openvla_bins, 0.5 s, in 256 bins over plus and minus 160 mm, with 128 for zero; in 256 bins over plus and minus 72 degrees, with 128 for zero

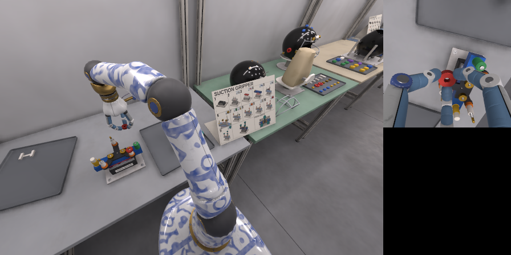R -307 -10 652, 0 68 73, 26 70 -66, 23, tips 0 -19 145, 17 10 146, -17 9 145. Base. Head -30 47. Camera 656, 0 -68 -73

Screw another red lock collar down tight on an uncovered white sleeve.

94 150 112 128 105 104 15 128 128 128 128 129 128 129 129 128 128 128 128 128 128
